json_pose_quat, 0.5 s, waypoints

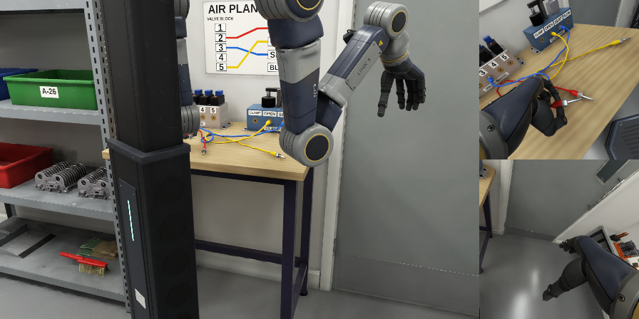R 417 -267 1071, 0 0 -100, 100 0 0, 96, tips 15 -12 123, 21 106 124, 4 106 125, -13 107 122, -28 104 102. L 244 389 884, 1 -30 -95, -99 -12 3, 4, tips 18 -33 106, 20 -59 107, 7 -45 63, -10 -41 57, -22 -41 52. Base. Camera -486 -710 1276, 62 70 -34, 75 -67 -1
{"right": {"position": [0.417, -0.267, 1.071], "rotation": [0.000, -0.707, -0.707, 0.001], "gripper": 0.096, "thumb": [0.015, -0.012, 0.123], "index": [0.021, 0.106, 0.124], "middle": [0.004, 0.106, 0.125], "ring": [-0.013, 0.107, 0.122], "little": [-0.028, 0.104, 0.102]}, "left": {"position": [0.244, 0.389, 0.884], "rotation": [0.111, 0.740, -0.655, 0.107], "gripper": 0.004, "thumb": [0.018, -0.033, 0.106], "index": [0.020, -0.059, 0.107], "middle": [0.007, -0.045, 0.063], "ring": [-0.010, -0.041, 0.057], "little": [-0.022, -0.041, 0.052]}, "base": [0.000, 0.000, 0.000]}

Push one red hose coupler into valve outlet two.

{"right": {"rotation": [0.000, -0.707, -0.707, 0.002]}, "left": {"position": [0.263, 0.442, 0.898], "rotation": [0.112, 0.852, -0.500, 0.109], "gripper": 0.000, "thumb": [0.019, -0.044, 0.101], "index": [0.021, -0.048, 0.102], "ring": [-0.010, -0.042, 0.056], "little": [-0.021, -0.042, 0.051]}}
